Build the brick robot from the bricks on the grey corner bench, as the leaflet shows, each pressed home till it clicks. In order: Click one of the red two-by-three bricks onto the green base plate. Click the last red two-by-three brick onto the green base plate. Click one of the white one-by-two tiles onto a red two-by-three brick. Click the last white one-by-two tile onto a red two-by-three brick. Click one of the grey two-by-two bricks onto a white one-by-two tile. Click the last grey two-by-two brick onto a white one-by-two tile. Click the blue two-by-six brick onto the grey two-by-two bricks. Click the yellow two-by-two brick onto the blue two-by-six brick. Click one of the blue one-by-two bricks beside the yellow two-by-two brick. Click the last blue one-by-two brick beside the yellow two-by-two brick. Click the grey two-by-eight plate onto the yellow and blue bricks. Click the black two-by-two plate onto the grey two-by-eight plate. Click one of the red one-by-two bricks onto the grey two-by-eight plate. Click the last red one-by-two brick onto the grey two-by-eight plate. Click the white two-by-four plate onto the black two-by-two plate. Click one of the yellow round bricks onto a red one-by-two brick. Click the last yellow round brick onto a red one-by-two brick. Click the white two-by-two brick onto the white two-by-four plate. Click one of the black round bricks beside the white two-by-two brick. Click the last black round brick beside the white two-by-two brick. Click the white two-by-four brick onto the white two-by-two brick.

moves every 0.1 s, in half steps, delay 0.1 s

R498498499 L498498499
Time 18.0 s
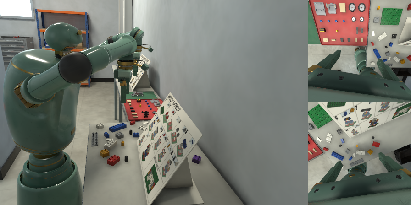C520 R473578477500600500501500400110e444533412 L478570568498600499501499400110e435534625

R498496499 L498496499
R498488499e496490501 L498488499e494484498
R498478501e493478502 L496478501e489470497
R496468501e489468503 L496468501501500498500e485458495
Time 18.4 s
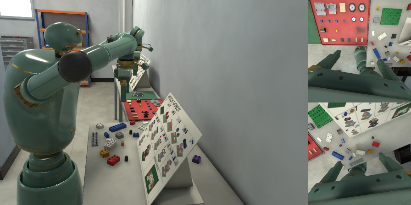C520 R473576477500600500501500400110e444533412 L478569568498600499501499400110e435533624

R496462501501500498500e486460504 L496460499e485454493
R498454499e486454504 L498454499e486448492
R498446499e486448506 L498446499e484442491
R498444499e485446508 L498444501e484442491
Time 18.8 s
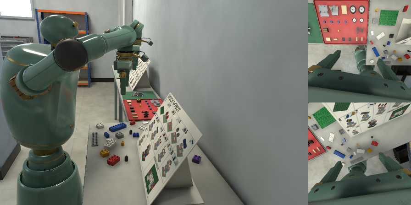C520 R473568477501600500501500400110e441524413 L477560568499600500501500400110e431523623

R498450499e485448508 L498448499e486446492
R500454500e488452507 L500456500e488452492
R500456500e488456507 L500458500e490454493
R498458499e490458505 L498458499e489456495
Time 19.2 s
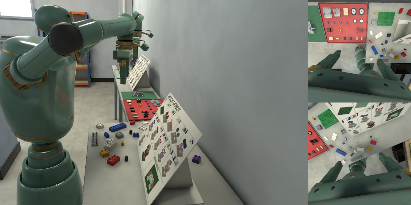C520 R473556478501600500501500400110e437511415 L477548568499600500501500400110e428509620

R498458499e490456505 L498456499e491456495
R498456499e489452507 L500454500e492452493
R500454500e489450507 L500454500e490450493
R500454500e489452507 L498454499e490452493
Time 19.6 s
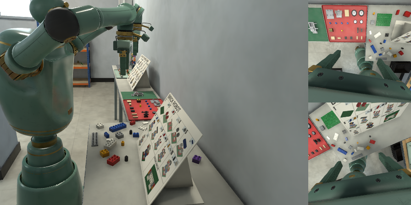C520 R472547477501600500502500400110e435501416 L477539568499600499501499400110e426499619

R500456500e492456506 L498456499e492456493
R498458499e492458506 L500460500e493458496
R498456499e492456506 L500458500e493456494
R500458500e492456506 L500458500e493456496
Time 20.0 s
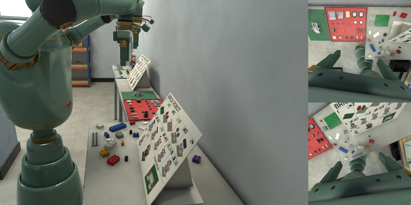C520 R473539477501600500502500400110e434494417 L477531568499600500501500400110e425492618

R500458500e492456506 L498456499e493456496
R500458500e492456506 L500456500e493456494
R500458500e492456506 L500458500e493456494
R500458500e494458507 L500460500e495458494
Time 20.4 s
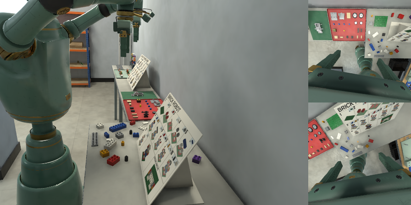C520 R473529477501600500502500400110e432483418 L477521568499600500501500400110e424480616

R498460499e494458505 L500460500e495460496
R498460499e494458505 L500460500e495460496
R500462500e496460505 L500460500e495458496
R500460500e496458505 L500460500e497458497
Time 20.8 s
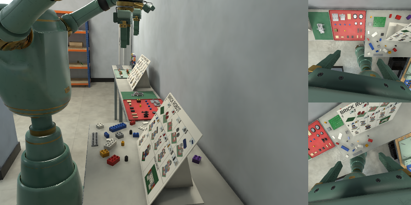C520 R473521477501600500501500400110e430474419 L478513568499600499501499400110e423471615

R500458500e496456505 L500460500e497456497
R500462500500500500500e496456505 L498462499500500500500e497458497
R498472499e499464504 L498470499e498464499
R498482499e499476502 L500480500e500476500
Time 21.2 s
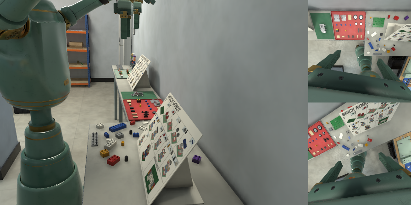C520 R473513477501600500501500400110e430466420 L478506568499600500501500400110e422463614

R500490500 Le498488499
hold
hold
hold
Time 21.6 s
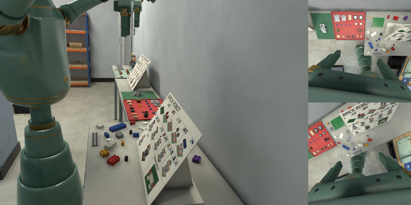C520 R473513477501600500501500400110e430464420 L478505568499600499501499400110e422462614

hold
hold
B500497497
B500489491
B499479482
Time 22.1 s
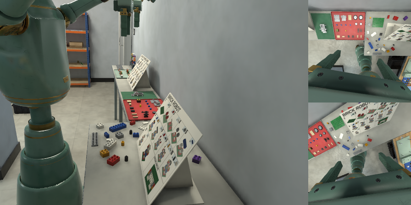C520 R473512477501600500501500400110e429464419 L478505568499600499500499400110e422462613

B499469474
B499460467
B498454461
B497449457
